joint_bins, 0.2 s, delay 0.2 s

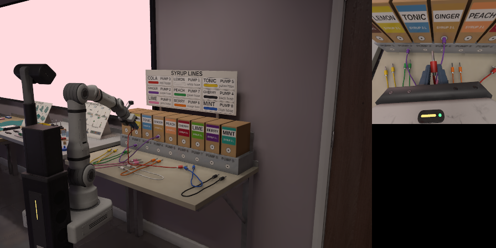R joints -8 -4 116 -21 26 28, 575 32 227, 69 -7 -72, -10 -100 0, 17. Torso joints 340. Base. Camera -1031 -1122 639, 88 43 -20, 44 -90 0

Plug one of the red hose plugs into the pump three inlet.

125 160 114 120 126 147 1 128 128 128 128
